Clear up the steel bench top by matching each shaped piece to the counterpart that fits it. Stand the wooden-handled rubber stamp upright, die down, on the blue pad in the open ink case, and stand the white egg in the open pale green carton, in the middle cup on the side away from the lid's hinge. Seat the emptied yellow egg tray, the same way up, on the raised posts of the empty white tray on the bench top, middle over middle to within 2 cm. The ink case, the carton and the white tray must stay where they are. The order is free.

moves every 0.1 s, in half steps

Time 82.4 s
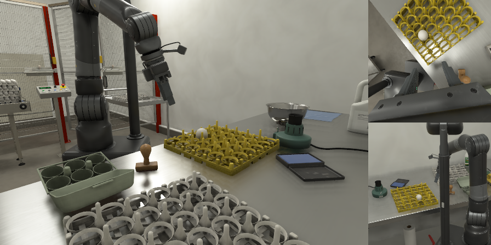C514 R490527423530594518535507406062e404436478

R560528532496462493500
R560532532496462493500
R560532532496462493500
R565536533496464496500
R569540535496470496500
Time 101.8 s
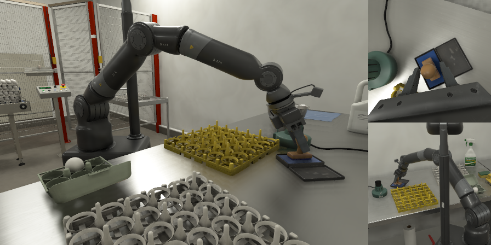C514 R587557396548587493485501401051e470477435

hold
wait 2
R499490501
R496474501
R489450502
R481430503
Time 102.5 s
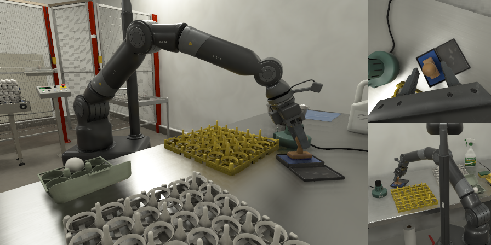C514 R586552396548588493485501401057e468475436

R468422512499498501500
R455430521
R439448533500496503500
R422470542501494504500
R411492550501494504500
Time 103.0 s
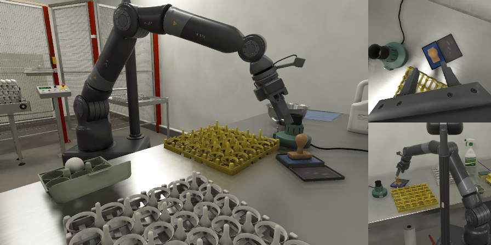C514 R573538403547588494487500401057e456461442

R408506556501494504500
R409516557501494504500
R408518556501492504500
R409518557501492504500
R408518556501492504500
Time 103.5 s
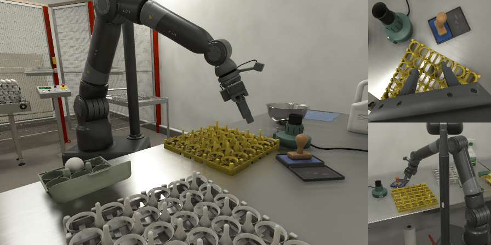C514 R550541417545589497493500400057e438447451

R412518554501494504500
R419516548501496504500
R437512540
R455510527500498503500
R474506515
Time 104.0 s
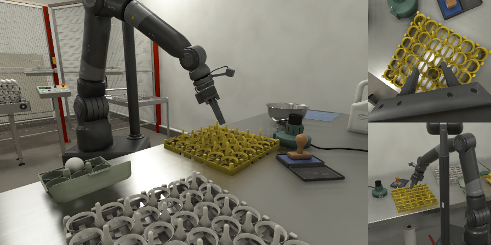C514 R532545427543590499496500400057e426441459

R485502508
R493500504
R497500503
hold
hold
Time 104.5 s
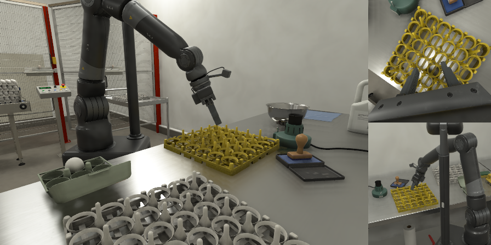C514 R530545429542591499497500400057e425441460

R503516500
R507534499
R511556498
R513566497
R514566498
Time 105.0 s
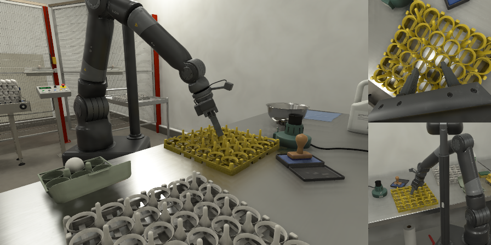C514 R532555428542591499497500400057e430443455

R513554499e532518469
R508538500
R504524499
R503514500
R501510499
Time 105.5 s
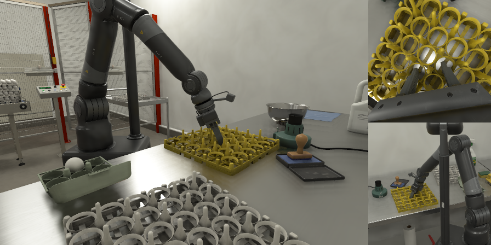C514 R534565428542591499497500400057e436447451

hold
hold
hold
R500498500501502499467
hold
R500500500500500500500
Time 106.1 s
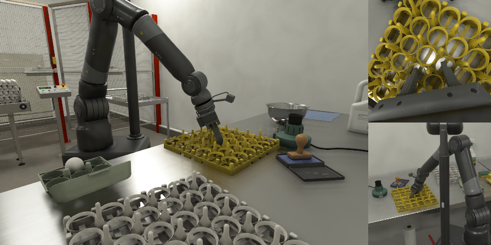C514 R534565428543590499496501400057e436447450

R500500500
hold
hold
hold
hold
R500492500
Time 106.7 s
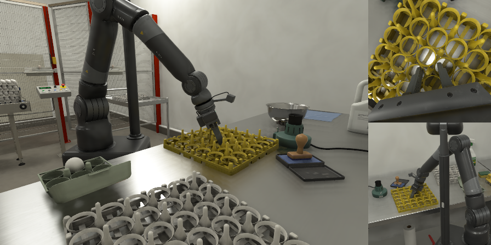C514 R534565428542591499496500400039e436447450

R500476500
R500448500
R501422499
R500408497
R498406494
